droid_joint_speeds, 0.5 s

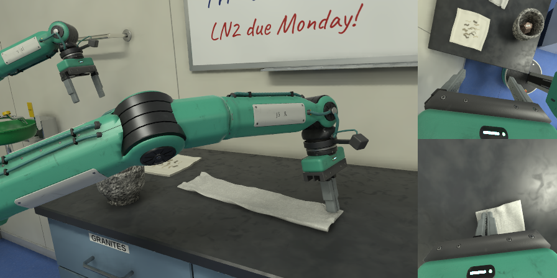R joints -56 127 24 42 119 -81 -102, 602 -784 872, -6 -20 -98, -98 21 1, 2. L joints 118 15 -86 69 -60 93 -25, 620 -18 1106, 2 -31 -95, -100 -8 0, 100. Torso joints 427. Camera -113 -935 1228, 81 52 -26, 52 -85 -8

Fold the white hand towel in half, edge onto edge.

[-0.04, 0.01, 0.02, -0.04, 0.02, -0.01, -0.02, 0.86, 0.00, 0.00, 0.00, 0.00, 0.00, 0.00, 0.00, 0.09, 0.000]
